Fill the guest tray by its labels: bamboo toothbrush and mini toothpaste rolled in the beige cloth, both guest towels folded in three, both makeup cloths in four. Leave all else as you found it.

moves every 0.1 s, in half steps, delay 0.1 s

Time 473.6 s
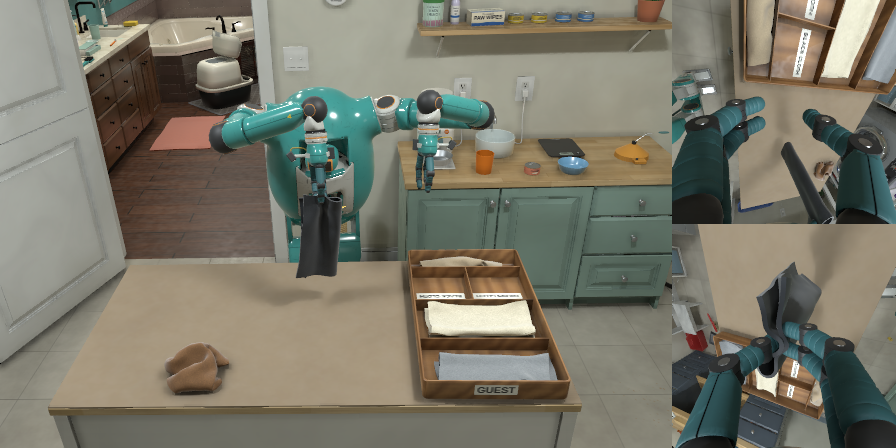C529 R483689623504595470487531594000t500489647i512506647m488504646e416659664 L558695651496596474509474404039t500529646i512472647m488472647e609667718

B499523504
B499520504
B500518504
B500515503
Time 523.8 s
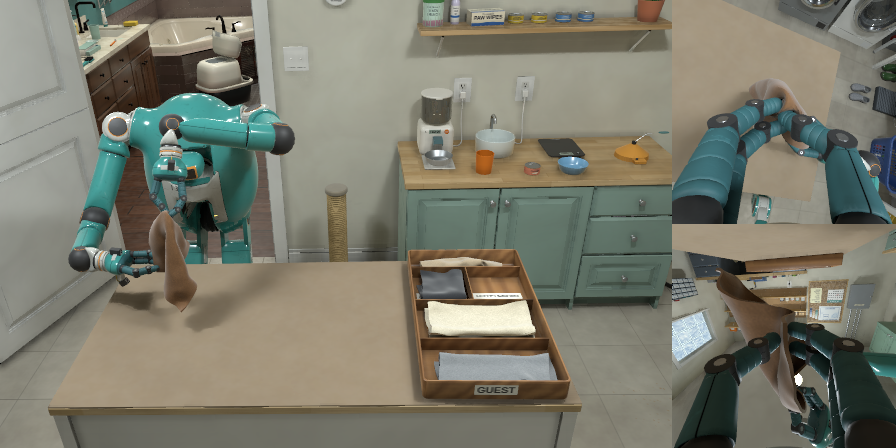C529 R362735613598500480520500598002t500491644i512510645m488510645e287742697 L377692612495582443404480481000t500503641i512490647m488498643e450662666

Rt500519489i500484493m500484493
Rt500519489
hold
Rt500518490
hold
Rm500487494
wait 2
R492490502502502506500e478492500 L502502500
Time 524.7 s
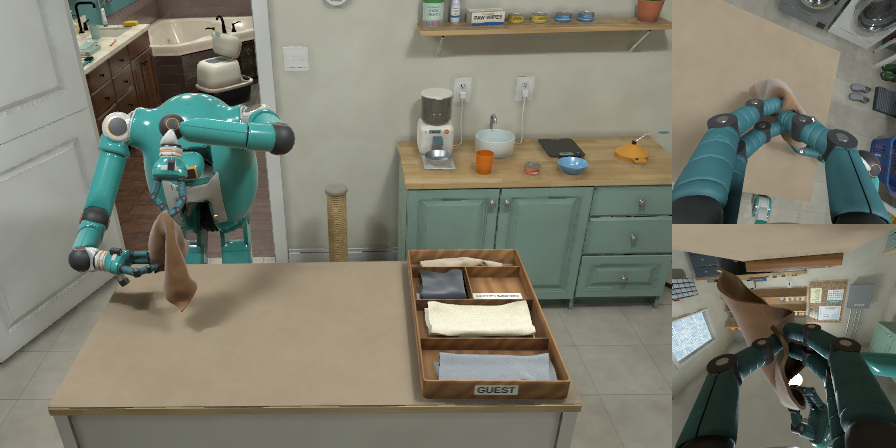C529 R362735613598500480520500598000t500493643i512507644m488507644e287742697 L377692612495582443404480481000t500503641i512490647m488498643e450662666

R482480502504504514500
R474472504504506518500 L502502500
R472466506506506520500 L502506500
R468460506506506524500 L504506500
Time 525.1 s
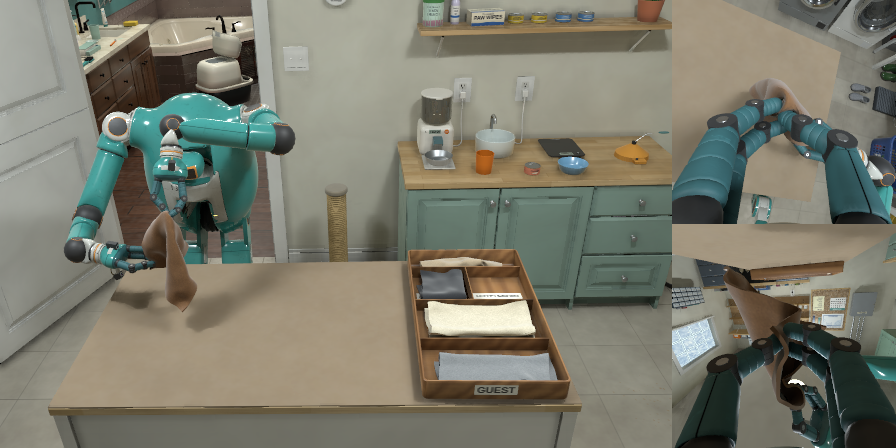C529 R358731613597509478523499597000t500493643i512507644m488507644e280739697 L378692612495582443404480481000t500503641i512490647m488498643e450662666

R464456504506506526500 L506506500
R462454507508506528500i500486494 L504506500
R464454508508506528500 L504506500
R466454506508506528500 L504506500
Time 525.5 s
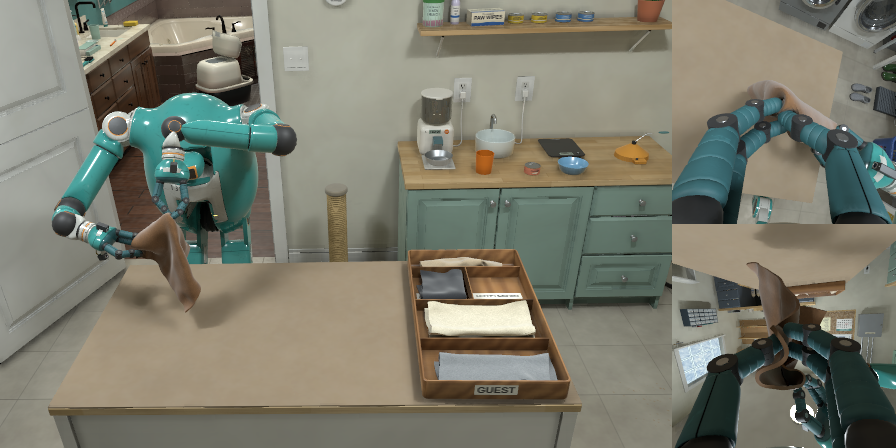C529 R350721615591532474528499596000t500493643i512507645m488507644e265727693 L379694612495582443404480481000t500503641i512490647m488498643e451663666

R466454506508506528500 L504506500
R470458506508506526500 L504506500
R476460506506506524500 L504506500
R484466504506506520500 L502504500
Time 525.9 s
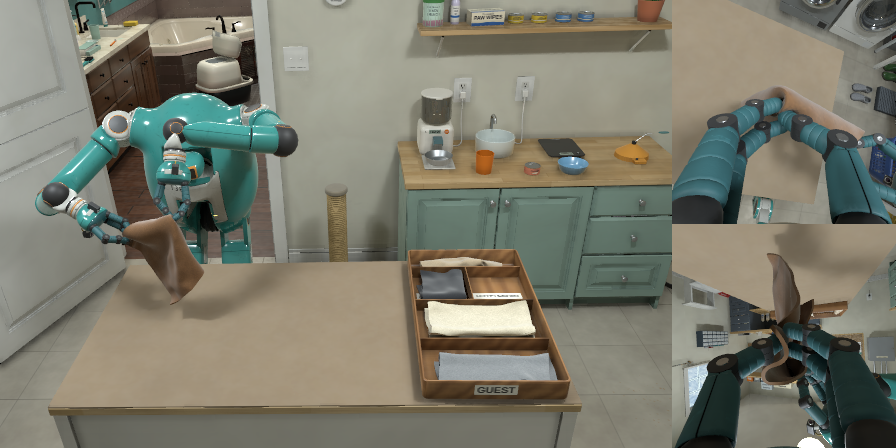C529 R343713616582549472533499595000t500493643i512507645m488507644e260717690 L379695612495582443404480481000t500503641i512490647m488498643e452664666

R490472504506506516500 L502504500
R492476502504506512500 Lt500492496i500513494m500504498
R492478502504506510500 Lt500503501i500504498m500496501
R494480504504506510500 L502500500t500519504i500489500m500484503
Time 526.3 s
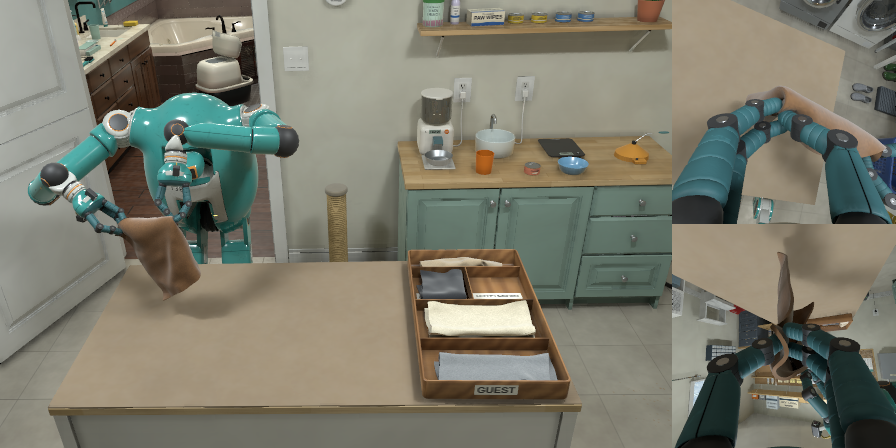C529 R340707617574560470537500593000t500493643i512507645m488507644e258708686 L380696612495582443404480481000t500503642i512490647m488498643e453665667

R498484504504506508500 L502502500t500513504i500496500m500489503
R500484502502506508500 Lt500520503i500487500m500484502
R498484502502504510500 L502502500t500515501i500487500m500484501
R500484502498502512500 L504502500502498502500
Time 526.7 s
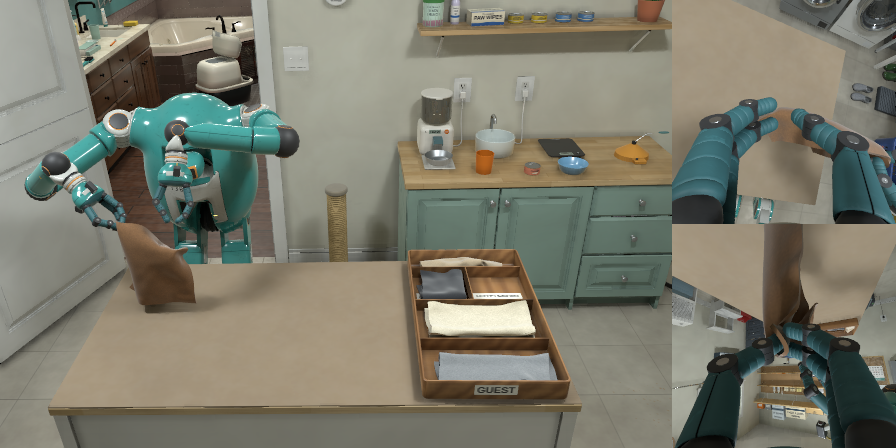C529 R339703618568566469542500591000t500493643i512507645m488507644e257703684 L380696612495582443404480481016t500518645i512484647m488485646e453665667

R502484502496498514500 L506502500504496504500t500505500
R504486502496496514500 L506500498506494506500
R502486502496496514500 L508500498506492508500
R502486502494496514500 L510502500508490510500
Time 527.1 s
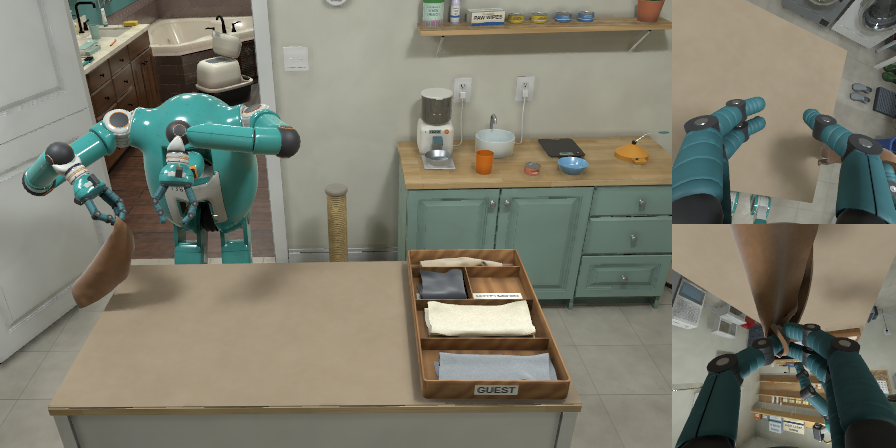C529 R339699618561572468541507591000t500493643i512507645m488507644e259696681 L381696612494584445405478477039t500529646i512472646m488472647e454665667

R502486502494496516500 L512500500512490512500
R504488502494496516500 L514500500512488514500
R506488502494496516500 L514502500514484516500
R506488502496496516500 L514502500516484518500
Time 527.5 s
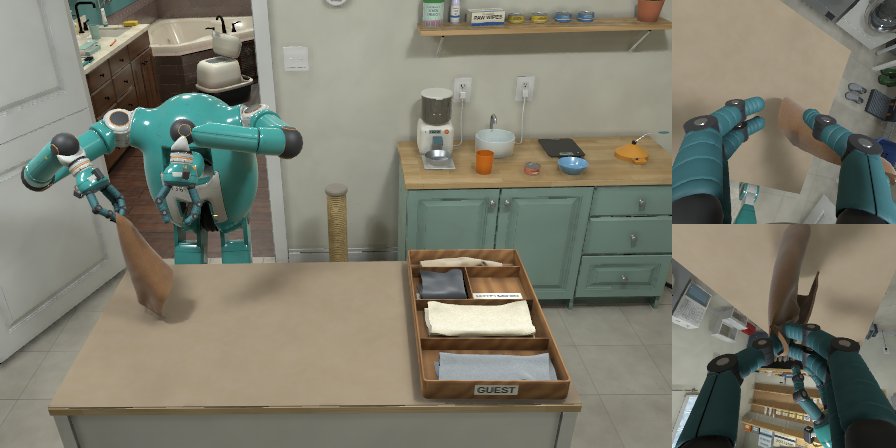C529 R340697618554577466537514592000t500494643i512507645m488507644e260692679 L384697612491587451409472468040t500529646i512472646m488472647e456666668

R504488502496496516500 L516498500516482520500
R504488502494496516500m500487494 L518500502516480522500
R504488502494498516500 L518502500518480522500
R504488502494498516500 L518502500518480522500
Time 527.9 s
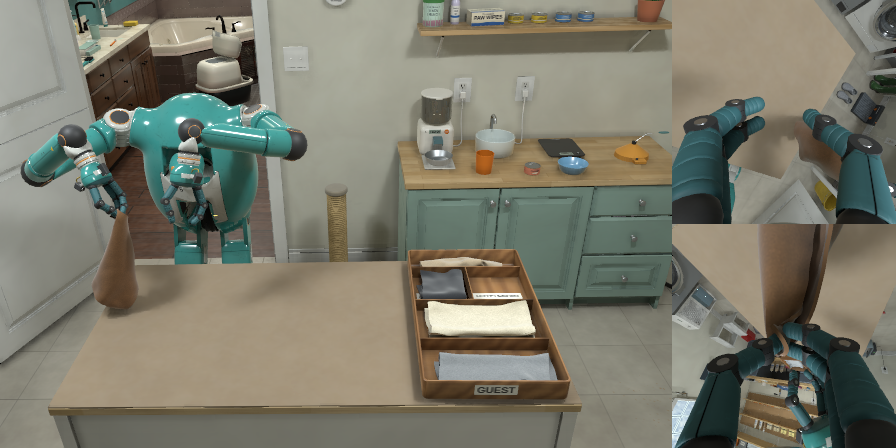C529 R340694619544582464531523592000t500494643i512507645m488507644e263685675 L387697612482591462422463450040t500529646i512472646m488472647e460669669

R504490502494496516500 L520500500518480522500
R506488502494496516500 L520500500520480522500
R506488502494496516500 L520502500520478524500
R506490502496496514500i500486493 L520500502520478524500
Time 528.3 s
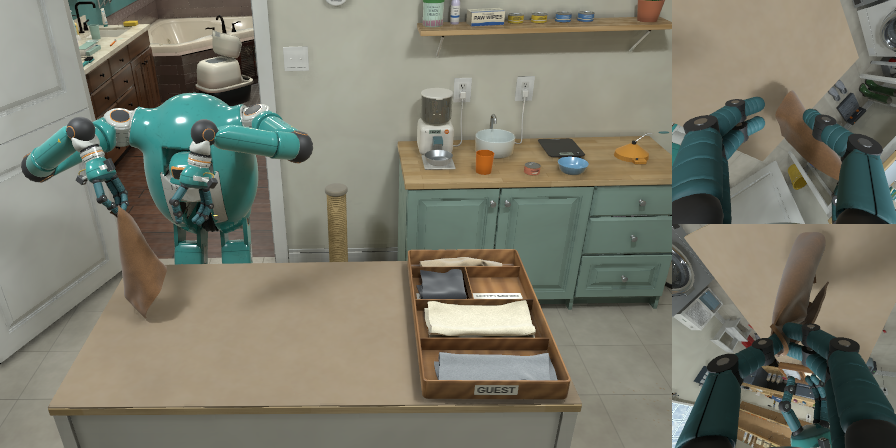C529 R341692619536585462527530592000t500494643i512507645m488507644e266682674 L391697612474592471435461435040t500529646i512472646m488472647e463671670

R506490502496496514500 L520502502520478524500
R506490502496498512500 L518502500518480524500
R506490502496498512500 L520502500518480522500
R504490502496496512500 L520502502520480522500
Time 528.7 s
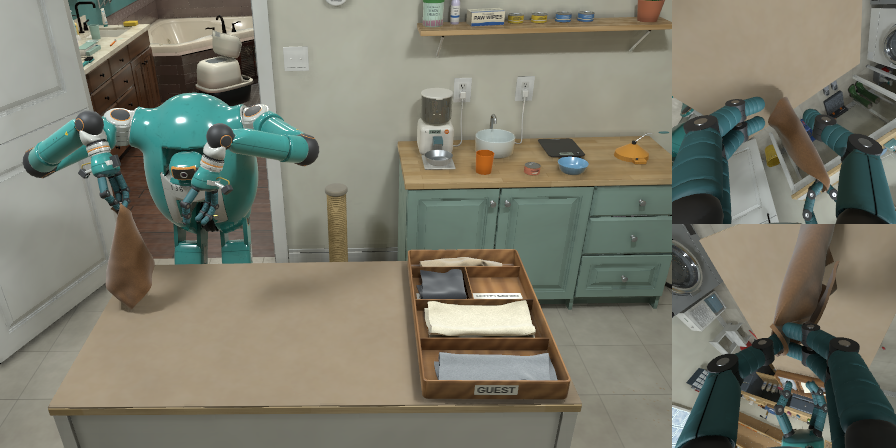C529 R342690620527588460520536591000t500494643i512507645m488507644e270676671 L395697613460589480457462418040t500529646i512472646m488472647e468675673

R504490500496496510500 L518502502518480522500
R506492500496498510500 L516504502516482520500
R506492502498500508500 L516504504516484520500
R506490504498500506500 L516506504516486520500
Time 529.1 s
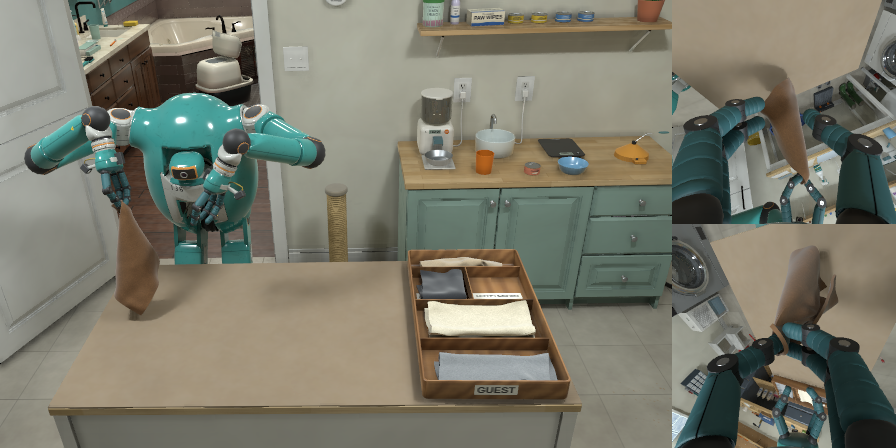C529 R343688620520588458515540590000t500494643i512506645m488507644e273673670 L399698613448584485475468408040t500529646i512472646m488472647e473679676

R506492502498500506500 L516508502514488522500m500501500
R506492502500500508500e510478498 L516514502512492524500
R506490502502500508500e508470500 L518522504512494526500t500499500
R506488502e508472500 L518528508512494528500i500501500
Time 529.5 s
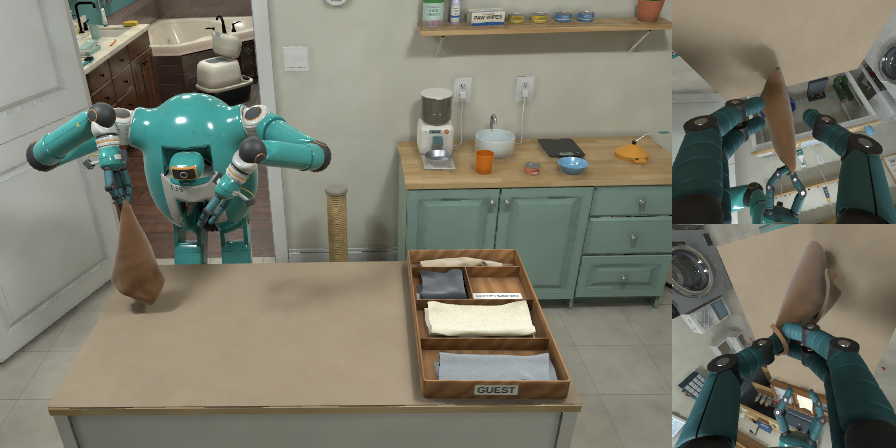C529 R345686620516589457513541590000t500494643i512506645m488507644e275669669 L402700614435575489488476404039t500529646i512472646m488473647e477685680

R508492502500502504500e508476498 L518536508512494528500
R508492502500502506500 L516538508512494528500m500501500
R508490502500502506500 L516540508512494528500t500499500
R508490502500500504500 L516542508512494526500t500496499i500502500m500503500
